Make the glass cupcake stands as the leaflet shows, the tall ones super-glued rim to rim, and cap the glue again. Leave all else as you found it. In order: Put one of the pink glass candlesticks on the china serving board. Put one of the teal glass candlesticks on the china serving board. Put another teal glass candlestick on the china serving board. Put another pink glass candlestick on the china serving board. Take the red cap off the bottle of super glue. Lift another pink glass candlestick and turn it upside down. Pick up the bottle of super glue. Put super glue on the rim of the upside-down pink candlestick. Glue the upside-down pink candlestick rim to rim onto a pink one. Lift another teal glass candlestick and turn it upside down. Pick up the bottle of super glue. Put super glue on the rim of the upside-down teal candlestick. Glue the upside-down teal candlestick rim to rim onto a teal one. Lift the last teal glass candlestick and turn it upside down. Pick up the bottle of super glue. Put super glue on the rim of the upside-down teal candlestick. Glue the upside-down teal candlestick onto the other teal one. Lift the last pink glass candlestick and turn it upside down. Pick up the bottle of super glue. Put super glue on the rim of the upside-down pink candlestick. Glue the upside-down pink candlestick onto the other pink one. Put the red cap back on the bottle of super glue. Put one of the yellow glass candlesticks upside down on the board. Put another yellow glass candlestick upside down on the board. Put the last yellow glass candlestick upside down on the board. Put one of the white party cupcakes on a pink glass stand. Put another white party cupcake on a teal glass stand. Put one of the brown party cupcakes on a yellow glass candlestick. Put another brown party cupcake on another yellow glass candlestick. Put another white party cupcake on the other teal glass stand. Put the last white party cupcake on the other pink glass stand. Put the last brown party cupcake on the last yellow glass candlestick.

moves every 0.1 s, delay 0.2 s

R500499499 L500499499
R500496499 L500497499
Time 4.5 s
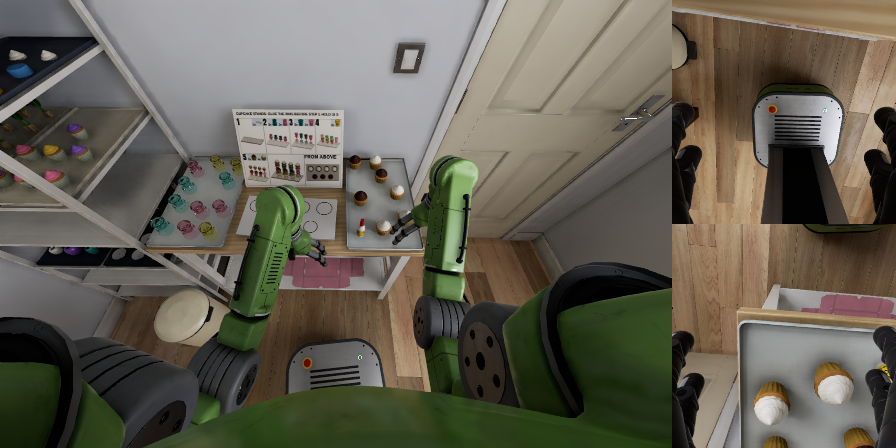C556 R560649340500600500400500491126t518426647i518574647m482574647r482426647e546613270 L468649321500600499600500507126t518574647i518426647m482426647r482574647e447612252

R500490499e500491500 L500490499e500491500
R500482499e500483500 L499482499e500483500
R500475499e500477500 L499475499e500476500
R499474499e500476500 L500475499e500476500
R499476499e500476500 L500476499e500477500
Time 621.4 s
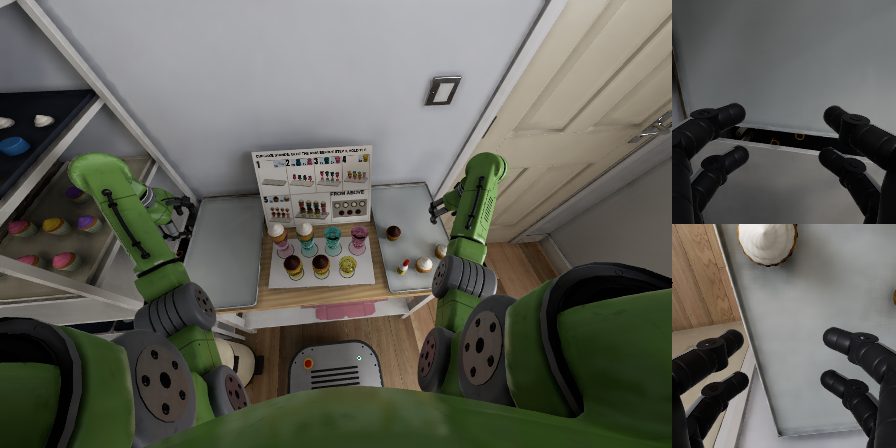C558 R598665353501600510400500504057t519463646i518537646m482537647r482463647e567615273 L389639330497598521508521403057t518536647i518464647m482464647r482536647e430609255

B474500500
hold
hold
hold
hold
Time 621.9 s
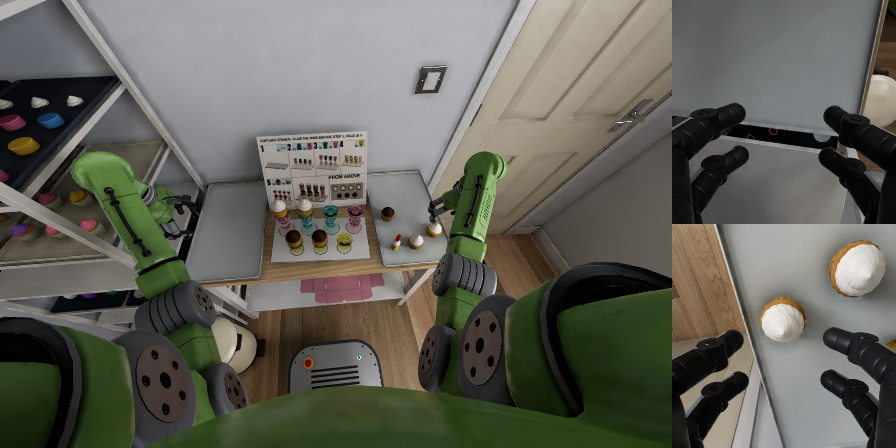C557 R599664372501599510400500504057t519463646i518537646m482537647r482463647e568614296 L390639349497598521508521403057t518536647i518464647m482464647r482536647e431609278

hold
hold
hold
hold
hold
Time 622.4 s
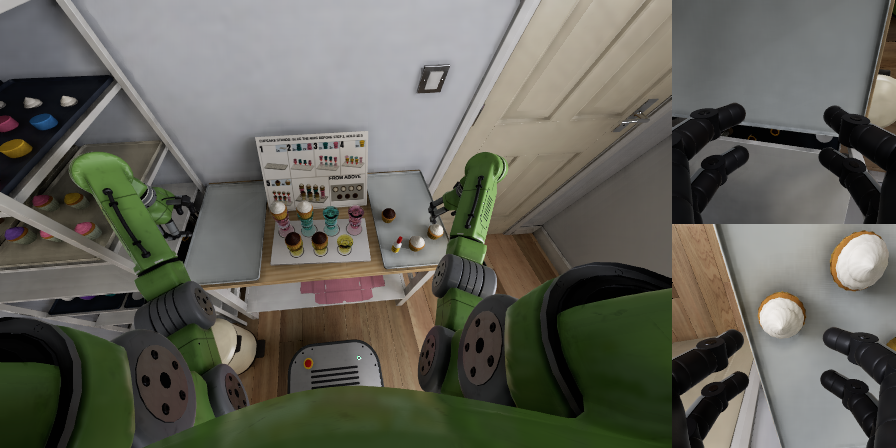C558 R600664359501599510400500504057t519463646i518537646m482537647r482463647e568614283 L390638336497598521508521403057t518536647i518464647m482464647r482536647e431608265

hold
R500502499t500499500i500501500m500501500r500499499
R500504498t500498500i500502500m500502500
R501509497r500499500
R500514498m500501500
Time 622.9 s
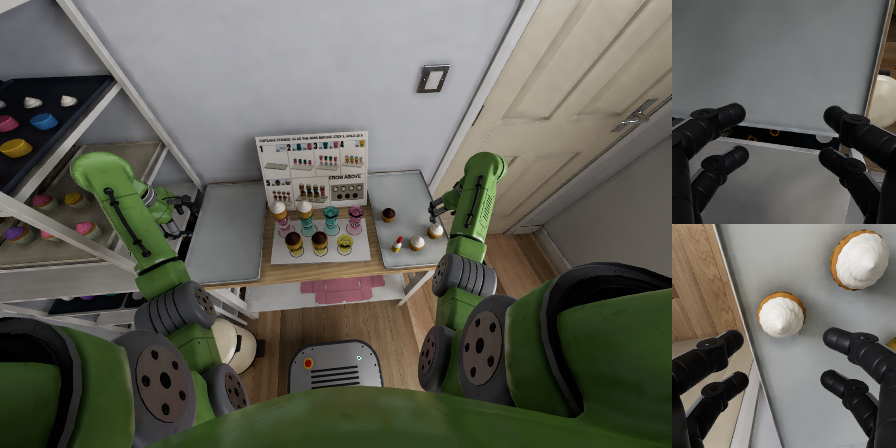C557 R597663368501600510400500504058t519463646i518537646m482537647r482463647e566612292 L388637347497598521508521402057t518536647i518464647m482464647r482536647e429606274

R500519500
R500521500
R500521500
R501520499
R500518499
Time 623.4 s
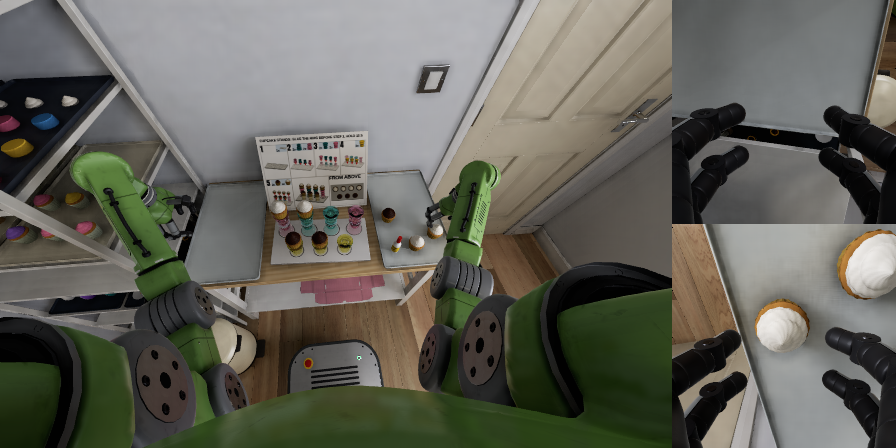C557 R598672368501600509400500504061t519462646i518538646m482538647r482462647e565616292 L388637347497598521508521402057t518536647i518464647m482464647r482536647e429606275

R500517498
R500516499
R500516499
R501514499
R501511498
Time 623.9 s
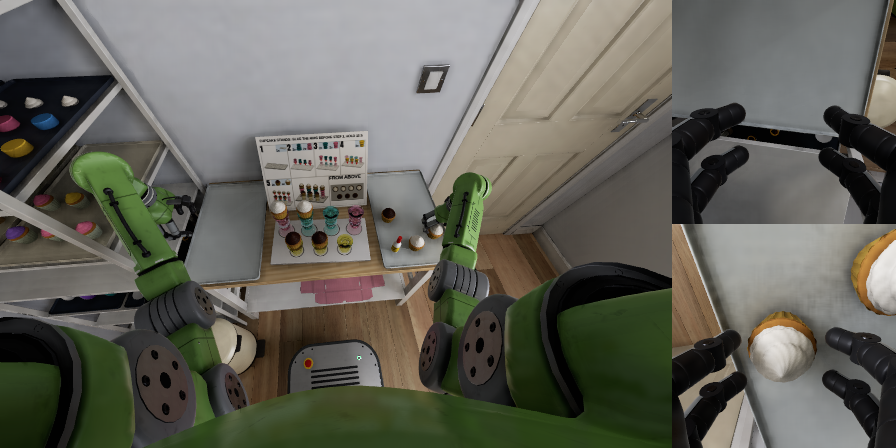C557 R598682368501600510400500504061t519462646i518538646m482538647r482462647e565619292 L388637347497598521508521402057t518536647i518464647m482464647r482536647e428606275

R500507498
R499504499
hold
hold
hold
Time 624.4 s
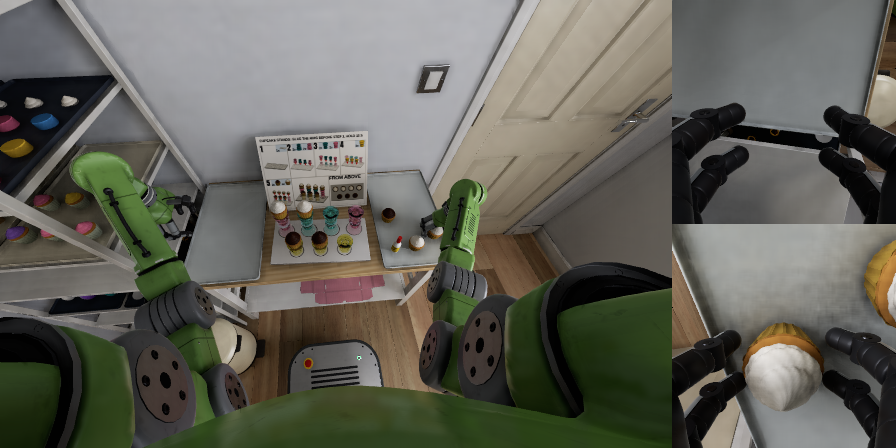C557 R598686368501600510400500505061t519462646i518538646m482538647r482462647e565620291 L388637347497598521508521402057t518536647i518464647m482464647r482536647e428606275

Rt500505500i500495500m500495500r500505500
hold
Ri500495500m500495500r500505500
Rt500504500i500495500m500495500r500505500
Rt500504500i500495500m500495500r500505500
Rt500504500i500495500m500495500r500505500
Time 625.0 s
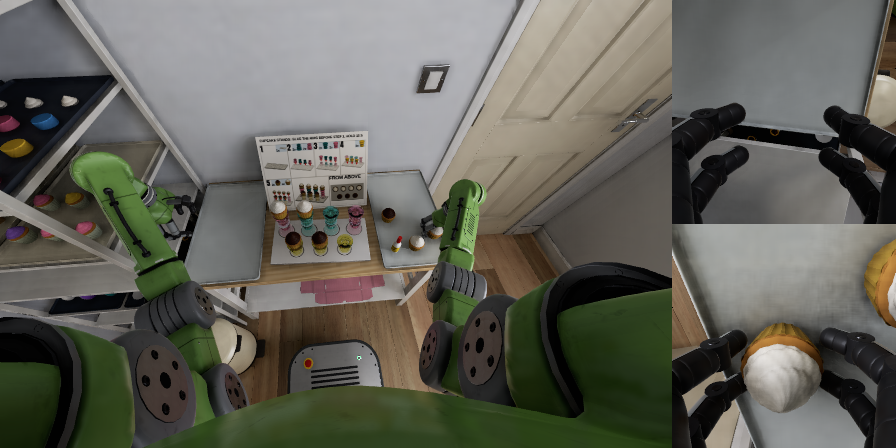C557 R598686368501600510400500504050t519467646i518533647m482533647r482467647e565620291 L388637347497598521508521402057t518536647i518464647m482464647r482536647e429606275

Rt500504500i500495500m500495500r500505500
Rt500504500i500495500m500495500r500505500
Rt500504500i500495500m500495500r500505500
Rt500499500i500499500m500495500r500506500
Rt499500500m500499500r500501500
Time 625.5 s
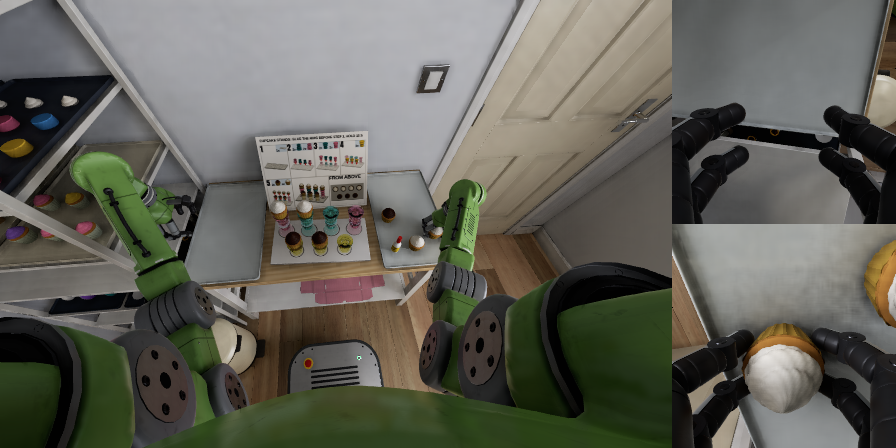C557 R598686368501600510400500504040t519472647i518528647m482526647r482474647e565620291 L388637347497598521508521402057t518536647i518464647m482464647r482536647e428606275

Rt500504499i500493498m500495498r500506498
Rm500494498r500507498
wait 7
R500498499
R500497499
R500494499
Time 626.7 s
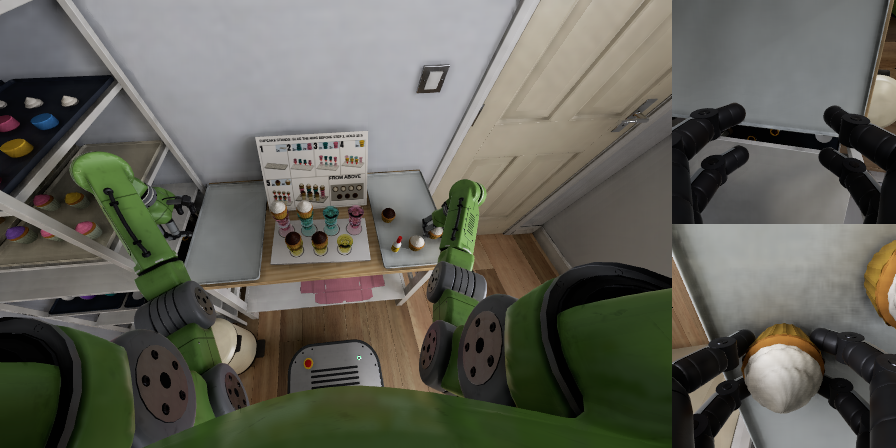C557 R598686368501600510400500504039t519472646i518527646m482525646r482475647e565620291 L388637347497598521508521402057t518536647i518464647m482464647r482536647e428606275

R500492498
R500490499
R500488499
R500485499
R500481498
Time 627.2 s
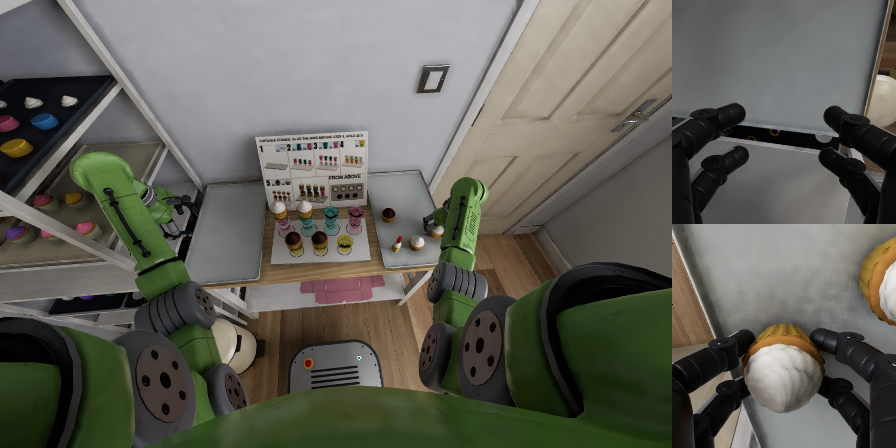C557 R598683368501600510400500505039t519472646i518527646m482525646r482475647e565619291 L388637347497598521508521402057t518536647i518464647m482464647r482536647e428606275

R500477497
R500474497
R500472496
R500471497t500505499i500492499m500494499r500507498
R498472497t500506499i500491498m500493499r500508498
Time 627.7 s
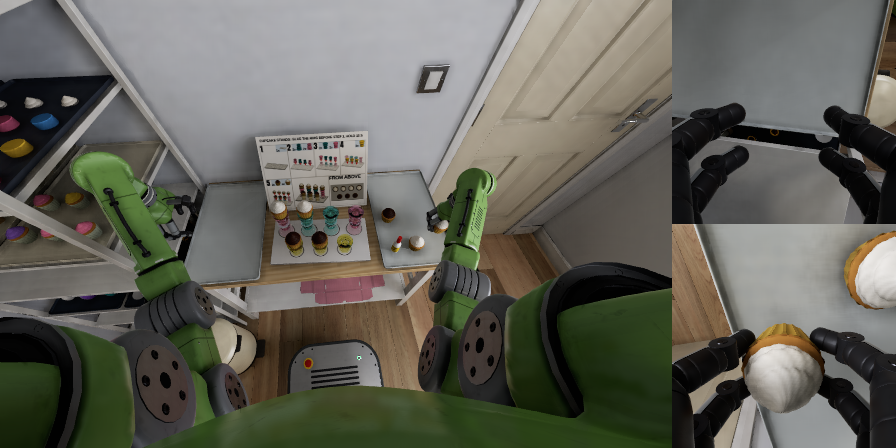C557 R598672367501599510400501505039t519472646i518527646m482525646r482475647e565615290 L388637347497598521508521402057t518536647i518464647m482464647r482536647e428606275

R494473497r500509498
R486475499500499501500m500493498
R478477501
R470480501499498500500
R464482502
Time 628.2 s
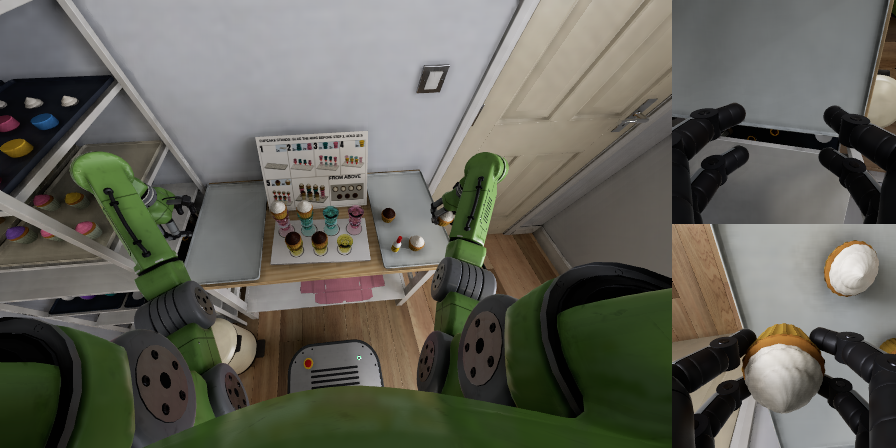C557 R594658366500599511400500504038t519473646i518527647m482524646r482475647e563610290 L388637347497598521508521402057t518536647i518464647m482464647r482536647e428606275

R461484502500498500500
R460484502500498501500
R459484502
R459485502499498501500
R459489502
